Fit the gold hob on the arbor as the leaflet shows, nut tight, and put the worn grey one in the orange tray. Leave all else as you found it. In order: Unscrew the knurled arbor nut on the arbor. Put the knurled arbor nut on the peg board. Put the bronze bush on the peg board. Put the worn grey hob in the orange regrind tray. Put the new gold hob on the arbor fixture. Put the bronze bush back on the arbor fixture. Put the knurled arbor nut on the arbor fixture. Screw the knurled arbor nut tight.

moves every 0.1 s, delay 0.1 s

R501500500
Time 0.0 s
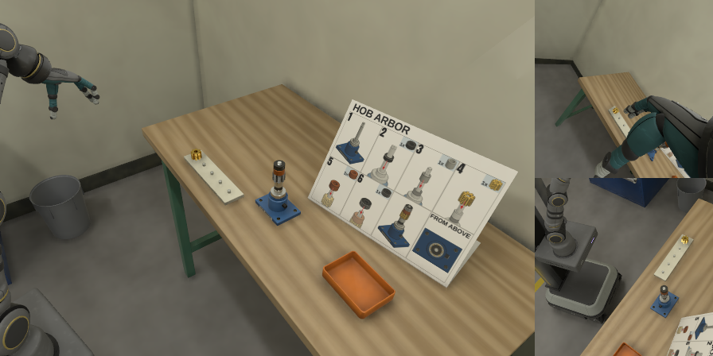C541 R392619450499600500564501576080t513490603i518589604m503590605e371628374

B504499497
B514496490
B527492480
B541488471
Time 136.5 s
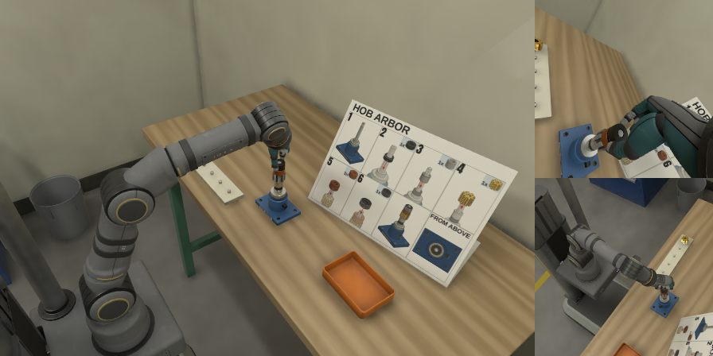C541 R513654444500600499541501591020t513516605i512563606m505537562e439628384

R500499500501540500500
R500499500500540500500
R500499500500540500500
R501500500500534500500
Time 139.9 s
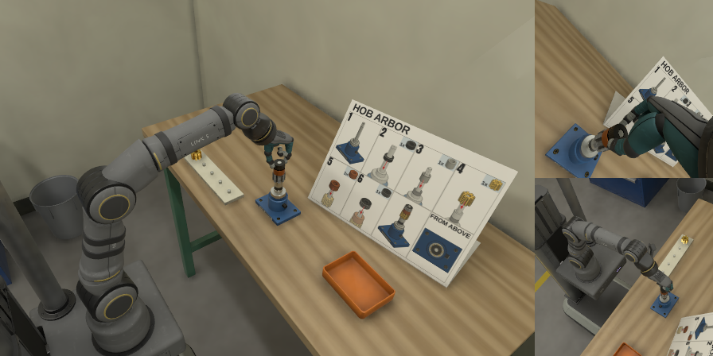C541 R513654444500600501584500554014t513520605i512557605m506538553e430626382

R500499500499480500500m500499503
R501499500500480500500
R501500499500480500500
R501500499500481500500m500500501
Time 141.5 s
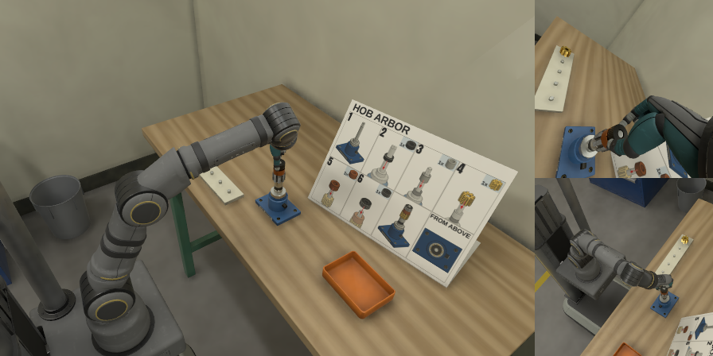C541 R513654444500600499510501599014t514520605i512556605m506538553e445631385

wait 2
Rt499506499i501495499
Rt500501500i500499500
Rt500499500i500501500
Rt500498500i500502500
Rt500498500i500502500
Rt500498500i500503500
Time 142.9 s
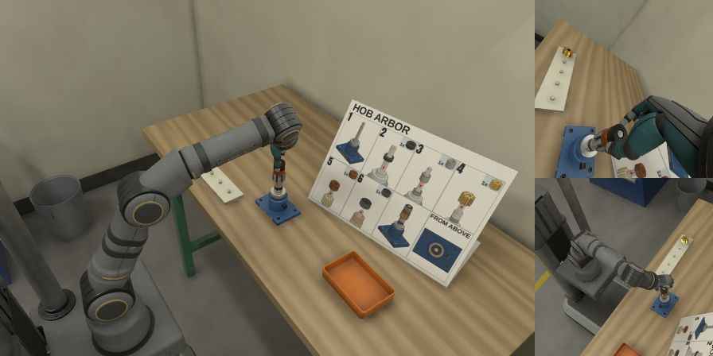C541 R513654444500600499509501600021t514516605i512561605m506537557e446631385

hold
hold
R500500499500506500500t499501500
R500500499500518500500
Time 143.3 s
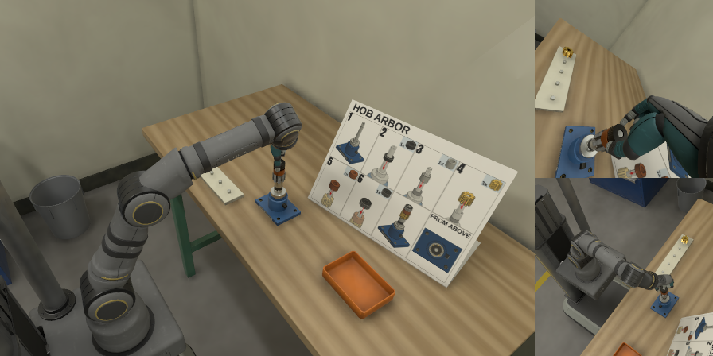C541 R513654444500600499509501600020t513516605i512562605m506537562e445631385

R500499499500530500500
R500499499501537500500
R500499499501539500500
R500499499501540500500
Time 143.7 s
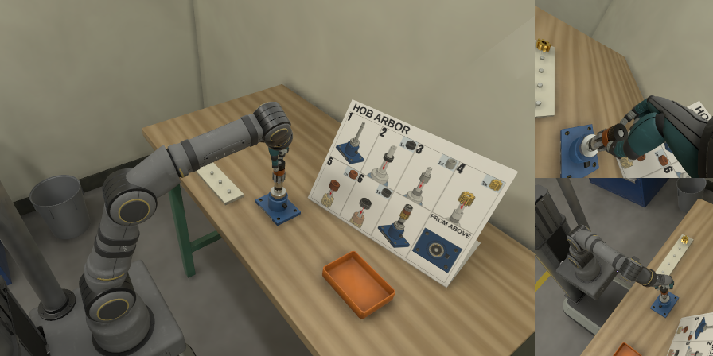C541 R513654444500600499536501593020t513517605i512562605m506537562e439628384

R500499499500540500500
R501500499500540500500
R501500499501539500500
R501499500501534500500
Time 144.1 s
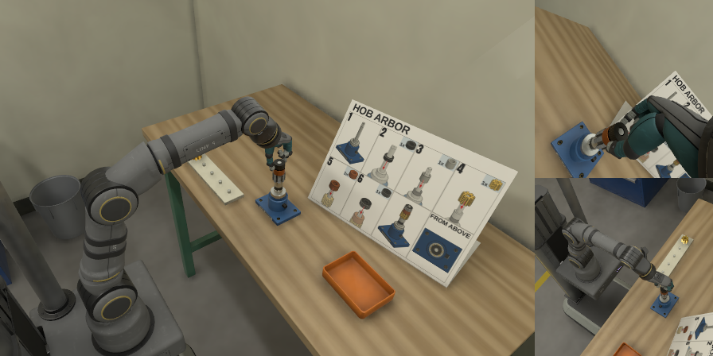C541 R513654443499600500574500567020t513517605i512562605m506537562e431626382

R501499500501522500500
hold
R501500500
hold
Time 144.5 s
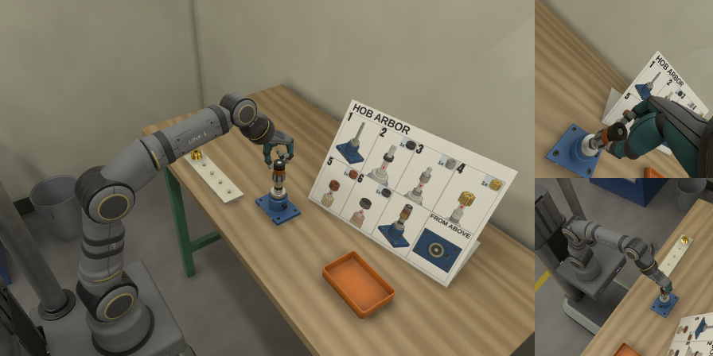C541 R513654443500600501591500542020t513517605i512562605m506537562e430625382

hold
R501500500
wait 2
Rt500506500i500495500
hold
Rt500506500i500494500
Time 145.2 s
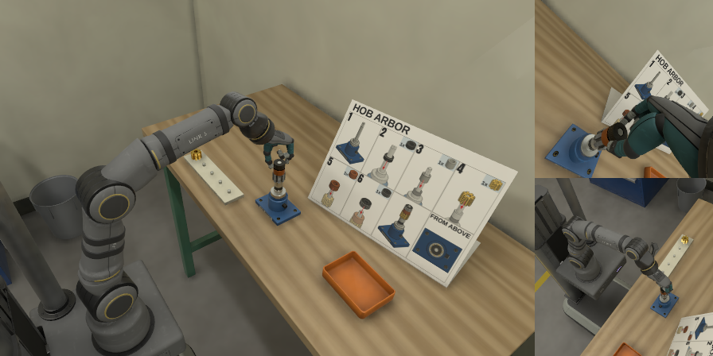C541 R513654443500600501591500542016t513519605i512560606m506537562e430626382

Rt500503499i500497499
Rt500507498i501493498m500500499
Rt501511497i502489497m500500497
hold
Rm500500497
Rm500500497
hold
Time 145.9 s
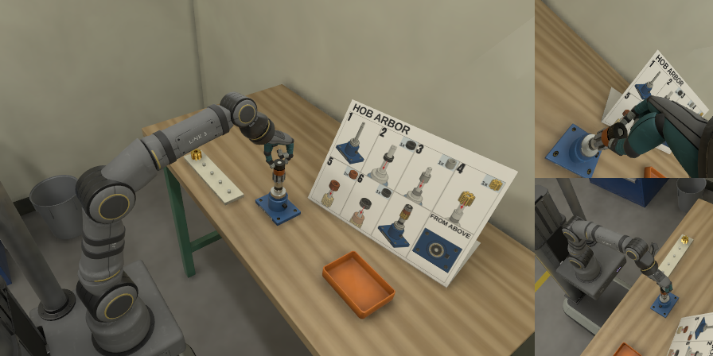C541 R513654443500600501591500542014t513521605i513559605m506537558e430626382

hold
Rm500500498
hold
hold
Rm500500498
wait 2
R500500500500494500500
R500500500499482500500
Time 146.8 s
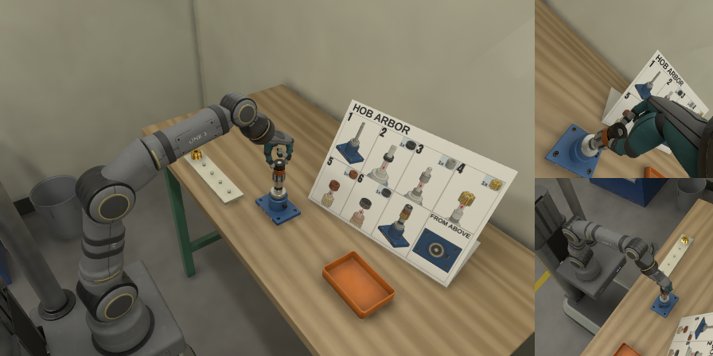C541 R513654443500600501591500542014t513521605i513559605m506537554e430626382

R500500500499470500500
R501499500499463500500
R501499500500461500500t500508498i501491498m500501499
R501499500500460500500t500505499i501494499m500501500
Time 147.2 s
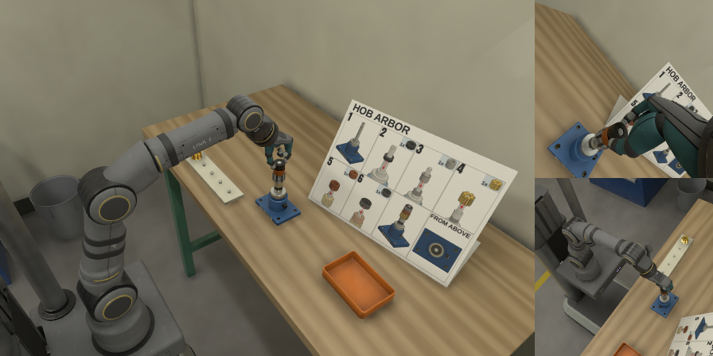C541 R513654443499600500576501565014t513522604i513559605m506537554e431626382

R500500500500460500500t500504499i501495499m500500501
R500500500500460499500m500499503
R501500500500460500500t499506499
R501499500500465500500t499505499
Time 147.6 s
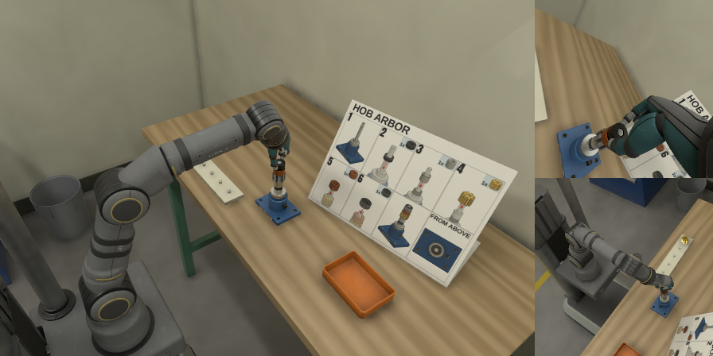C541 R513654443500600499540501592014t513521605i513559605m506537554e438628383

R501500499500478500500t499506499
Rt499508498i501494499
Rt498509498m500500499
Rt498505499i500496500
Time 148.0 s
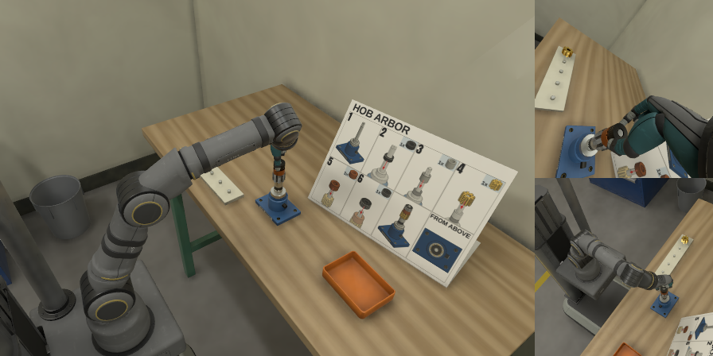C541 R513654443501600499510500600014t514520605i513558605m506537556e445631385

Rm500501500
Rm500500501
R501499500
hold
R501499500
hold
R500498500
hold
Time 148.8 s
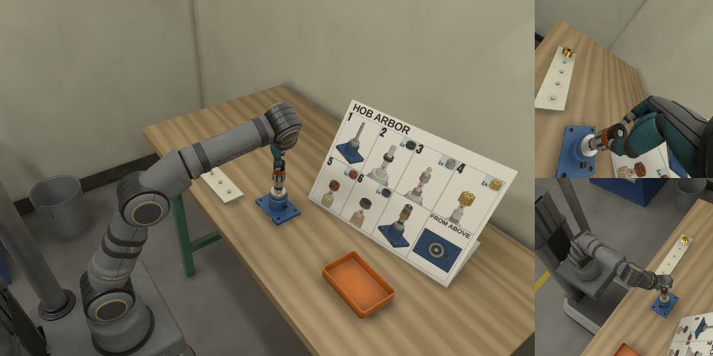C541 R513653443500600499510501600014t513520605i513558606m506537556e445631385

Rt499506499i501495499m500500501
R501498500t499507499
Rt499508498i501493498m500500499
R501498500t499509498
R500500500t500510498i501492498m500500498
Rm500500498
hold
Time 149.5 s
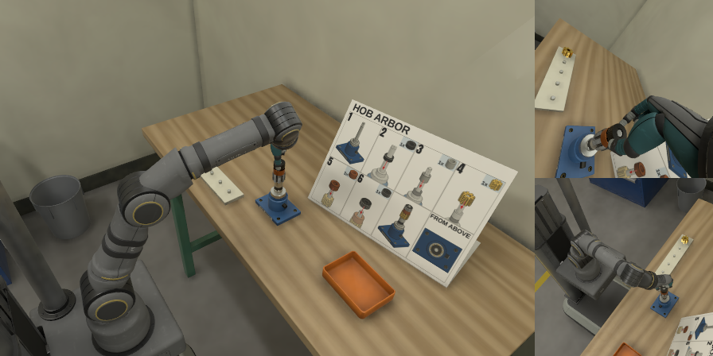C541 R513653444500600499510501600014t513521605i513558605m506537555e446631385

Rm500501498
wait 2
Rt499508498i500494499
hold
Rm500500501
Rt501509498i501492498
Rt501510498i501491498
R501500500m500500499
Rt501507498i501494498m500500499
Rt501505499i501497499m500500501
Rm500499502
Rt500505499m500499503
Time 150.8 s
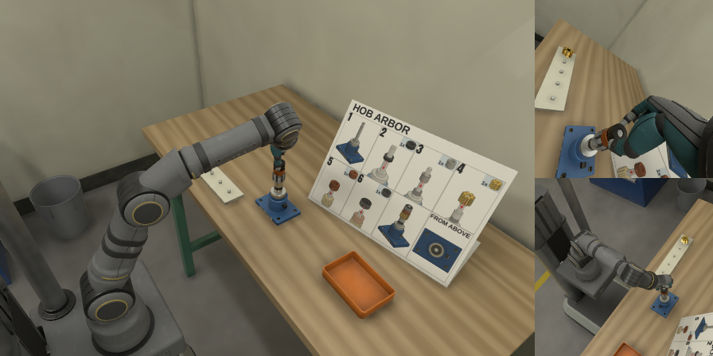C541 R513654444500600499510501600015t513520605i513558605m506538554e445631385

R500500500
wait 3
Rt500503500i500498500
Rt501500500i500499500
Rt500499500i500501500
Rt500498500i500502500
Rt500498500i500503500
Ri500502500
Rt500498500m500500501
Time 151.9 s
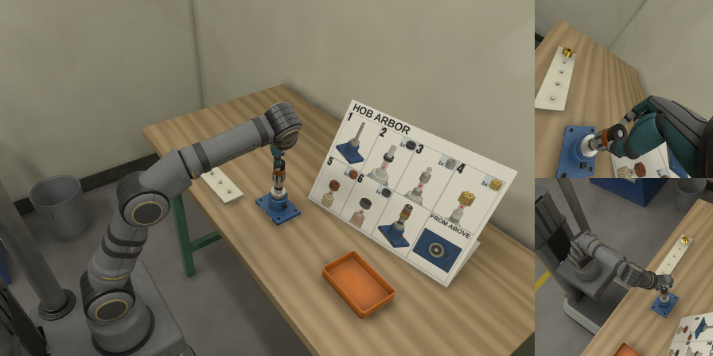C541 R513654444500600499510501600019t513518605i513561605m506537556e445631385

Rt500499500m500500503
Rm500500505
hold
Rm500500503
hold
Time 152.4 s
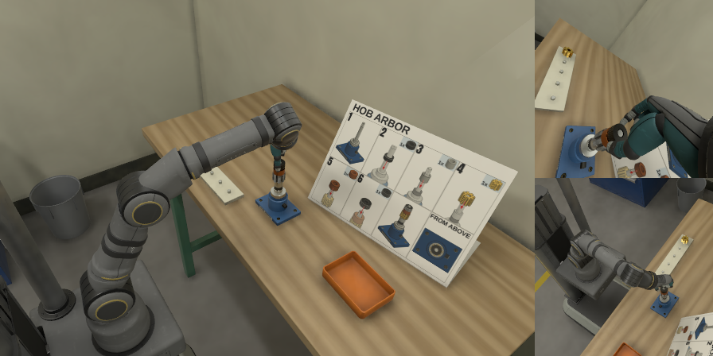C541 R513654444500600499510501600019t513517605i513561605m506537560e445631385

hold
R501500499500507500500m500500501
R501500499500519500500
R501499499500531500500
R500499500500538500500
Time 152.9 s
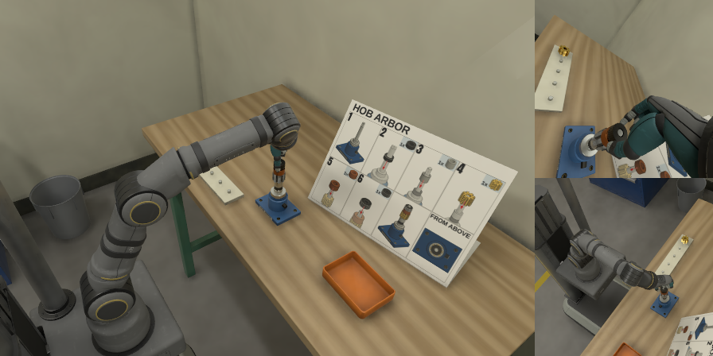C541 R513654443500600499517501599019t513517605i513561605m506536562e443630385

R500499500501540500500
R500500499501540500500
R500500499501539500500
R500499500500539500500
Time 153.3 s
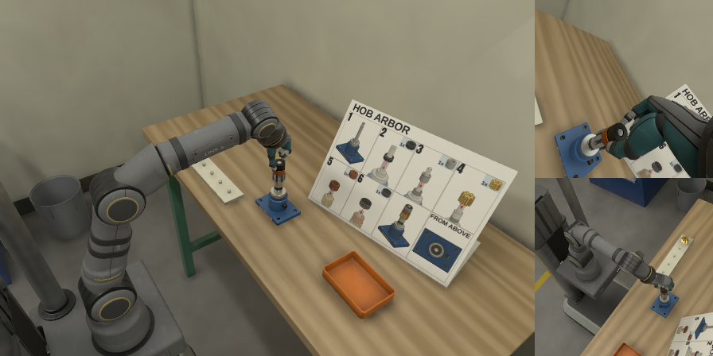C541 R513654443499600500558501581019t513517605i513561605m506536562e434626382

R500499501500540500500
R501499501500533500500
R501499500501521499500
hold
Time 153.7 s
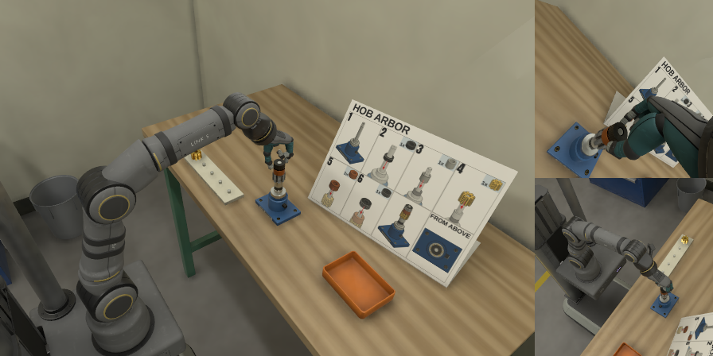C541 R513654443499600500588501548020t513517605i513562605m506536562e430626382

R501500499
hold
hold
hold
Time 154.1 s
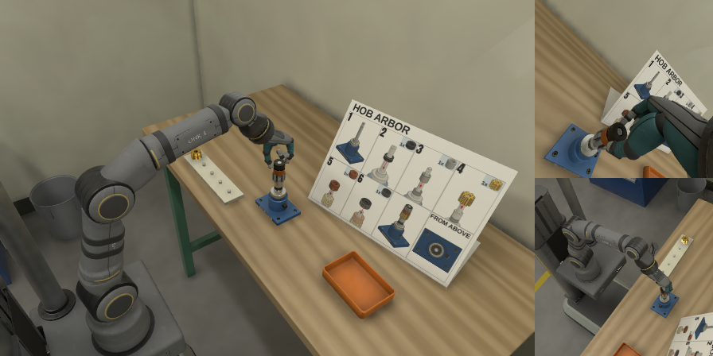C541 R513654443500600501591499541020t513517605i513562605m506536562e430625382

hold
Rt500506500i500495500
hold
Rt500506500i500495500
Rt500501500i500499500
Rt500505499i500495499m500500499
Rt501509498i501490498m500500497
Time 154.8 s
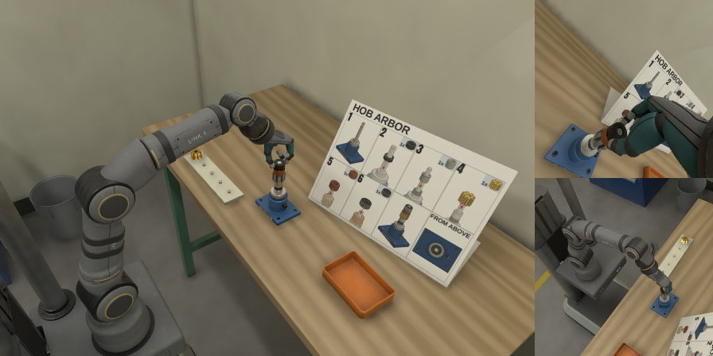C541 R513654443500600501591499541014t513521605i513559606m506537561e430625382

Rt501510497
Rt501511497i502489497m500500497
Rm500500497
hold
Ri501489498m500500497
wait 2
Rm500500498
hold
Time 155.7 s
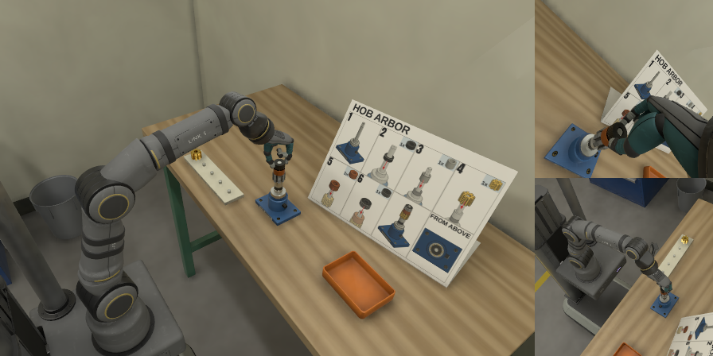C541 R513654443500600501591499541013t513522604i513559606m506537555e430625382

hold
R501500499500493501500m500501498
R500500499499481501500
R501500499499469500500
R500499500499462500500
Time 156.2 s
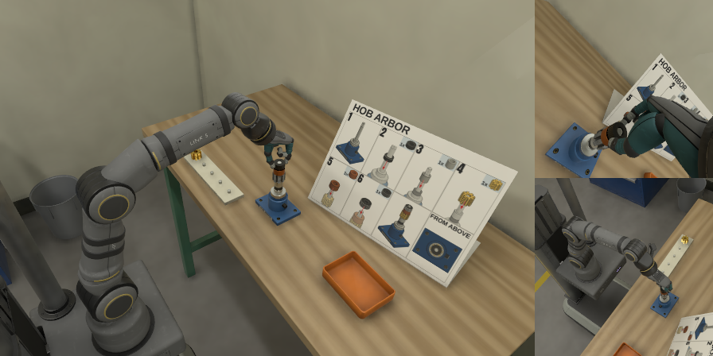C541 R513654443499600500586500552013t514522604i513559606m506538553e430626382

R500499500500460500500
R500499500500460500500
R500500500500460500500
R500500500500460500500
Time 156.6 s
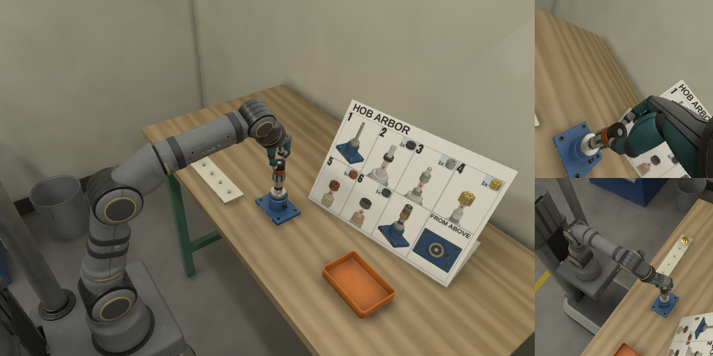C541 R513654443500600499554501584013t513522604i512559606m506538553e434626382

R501499500500460500500
R501499500500467500500
R501500500500479500500
hold
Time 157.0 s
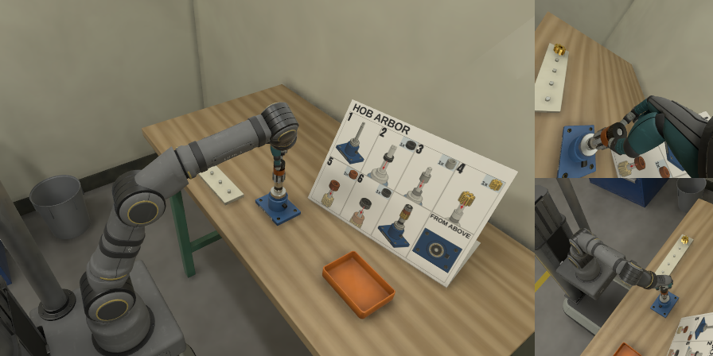C541 R513653443500600499514501599013t514522604i513558606m506538553e443630385

Rt499510497
hold
hold
hold
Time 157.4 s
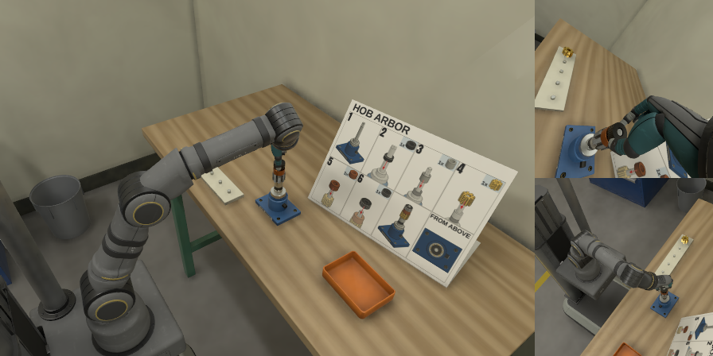C541 R513654443500600499510501600014t513521604i513558606m506538553e446631385

R500499500
R500498500
hold
hold
R500500500
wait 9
R500499499
hold
hold
hold
hold
hold
hold
Rt500505499i500495499
Rt500499500i500499500
Ri500501500
Rt500498500i501501500
Rt500498500i500502500
Rt500497500i500502500
Rt500498500i500503500
Rm500499502
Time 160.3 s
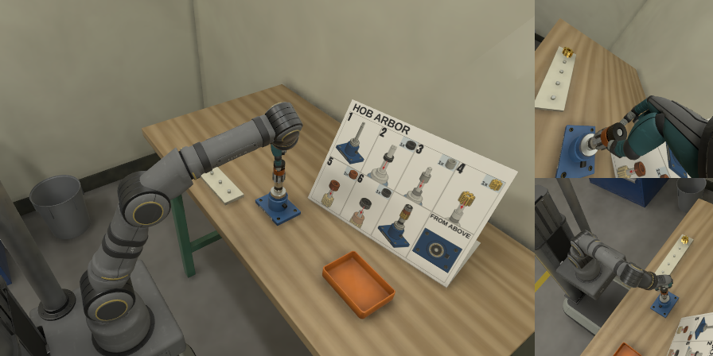C541 R513653443500600499510501600019t513518604i512561606m506538553e446631385

Ri500501499m500499506
Ri500499499m500499507
Ri500499500m500499506
Rm499500504
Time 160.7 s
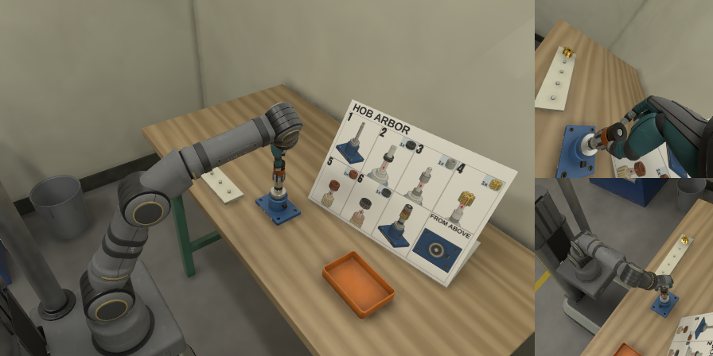C541 R513653443500600499510501600019t513517604i513562605m506536558e446631385

hold
Rm500501502
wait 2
R501500500500507500500
R501500500500519500500
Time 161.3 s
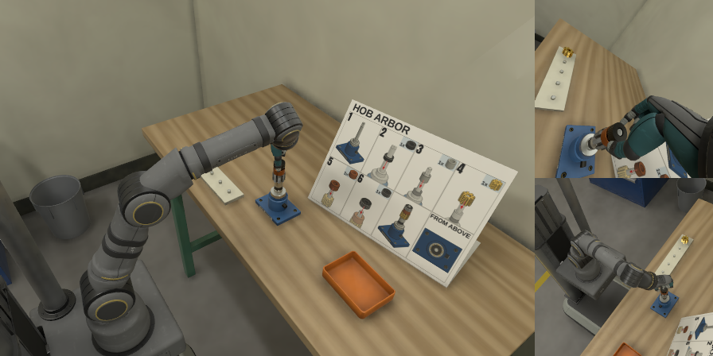C541 R513653443500600499510501600019t513517604i513562606m506537562e446631385

R500500500501531500500
R500499500501538500500
R500499500501540500500
R500499500500540500500
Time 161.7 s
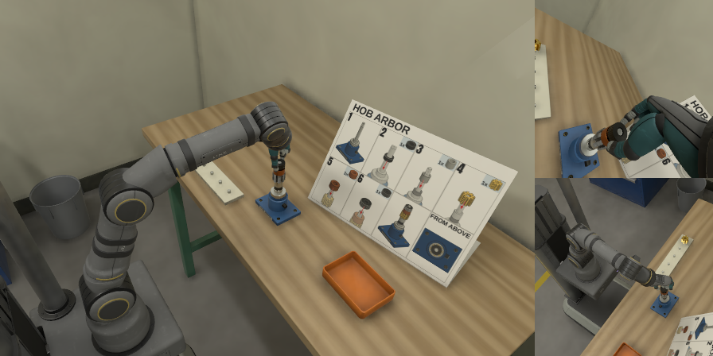C541 R513654443500600500543500590019t513517604i513562606m506537562e438628384

R500500500500539500500
R501500501500539500500
R501499501501540500500
R501499501501533500500
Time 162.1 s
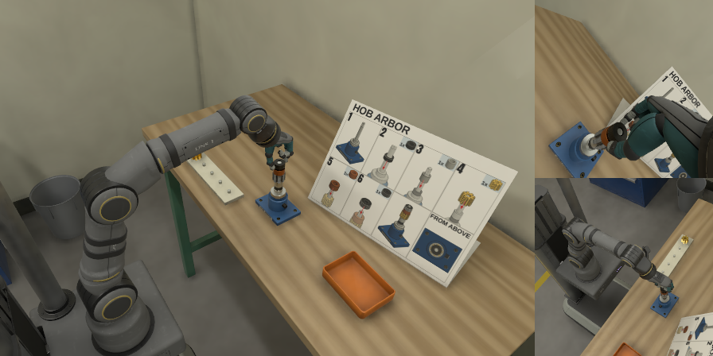C541 R513654443499600500578501562019t513517604i513562606m506537562e431626382

R501499500501521499500
hold
R501500499
hold
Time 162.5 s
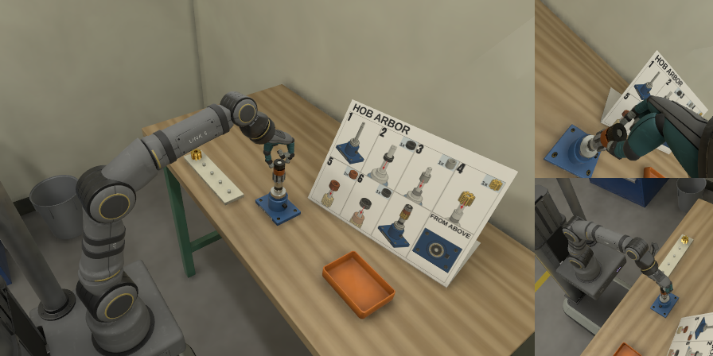C541 R514653443500600501591499541019t513517604i513562606m506537562e430626383

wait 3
Rt500505500i500494500
hold
Ri500493499
Rt500501500i500497499
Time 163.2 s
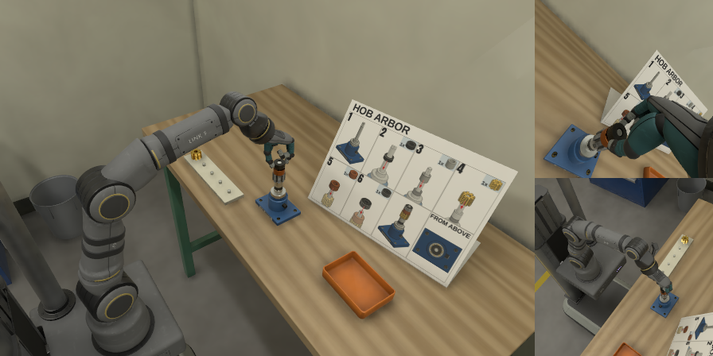C541 R514653443500600501591499541015t513519605i512558605m506537562e430626383

Rt500505499i501493498m500500499
Rt501509498i502489497m500500497
hold
Rm500500497
Rm500500497
hold
Rm500500497
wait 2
Rm500500498
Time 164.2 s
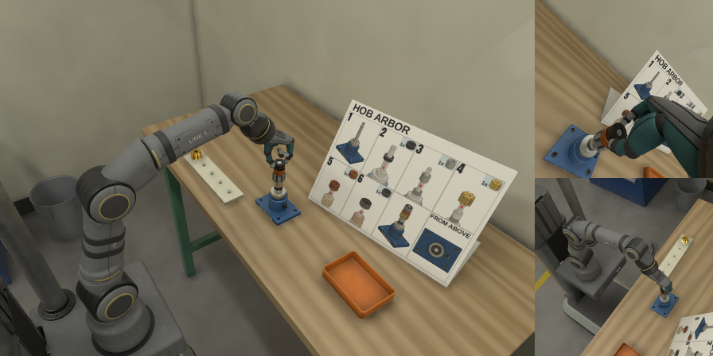C541 R514654443500600501591499541014t513520604i513557605m506537556e430626383

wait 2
R500500500500493500500m500501498
R500500500499481500500
R500500500499469500500
R500499500499462500500
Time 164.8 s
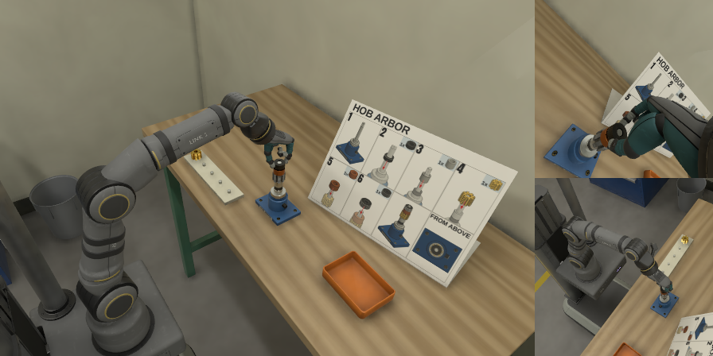C541 R513654443500600501588500548014t513521604i513557605m506538553e430626382

R500499500500460500500
R501499500500460500500
R501499500500460500500
R500499500500460500500
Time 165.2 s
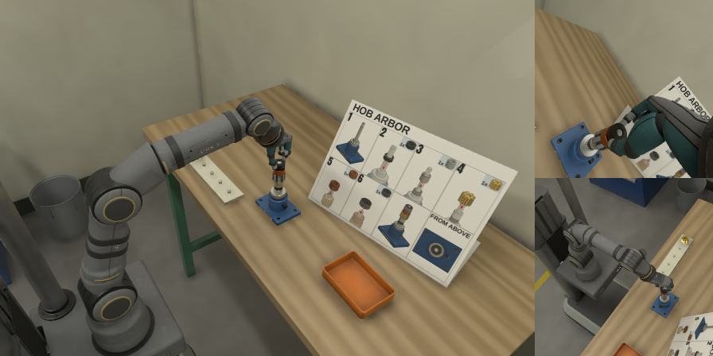C541 R513653443500600500559500581014t513520604i513557605m506538552e434627383

R501499500500460500500
R501500499500467500500
R501500499500479500500
hold
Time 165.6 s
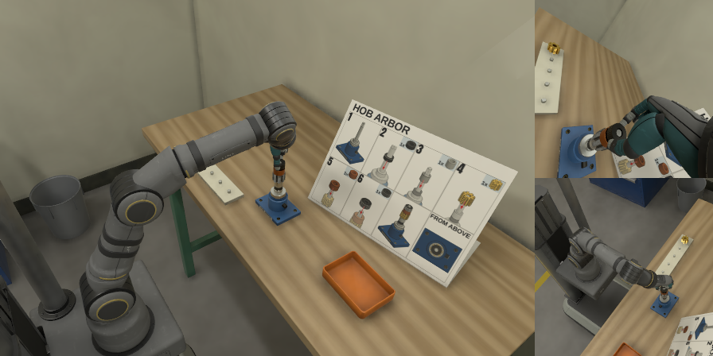C541 R513653444500600499517501598015t514520604i513557605m506538552e444631385

hold
Rt499509498
hold
hold
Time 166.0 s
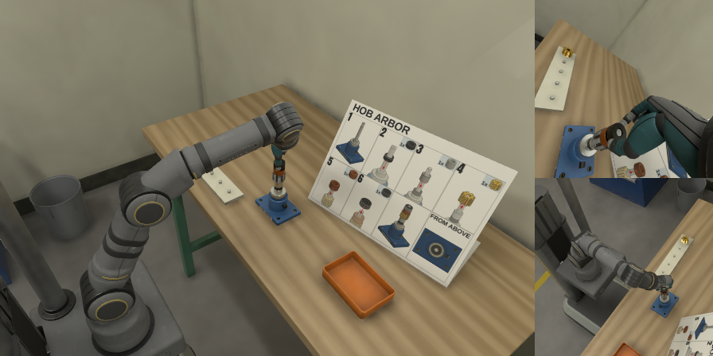C541 R513653444500600499509501600015t514520604i513557605m506538552e446632386

R500499500
R501498500
hold
R501498500
R500500500
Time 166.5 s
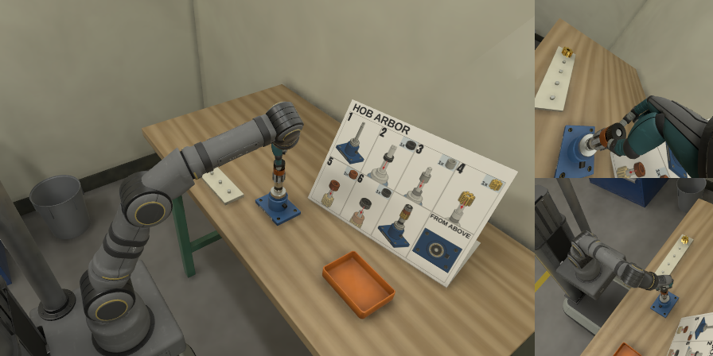C541 R513653444500600499510501600015t514520604i513557605m506538552e446632386

hold
hold
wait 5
Rt498509498
Rt500509498
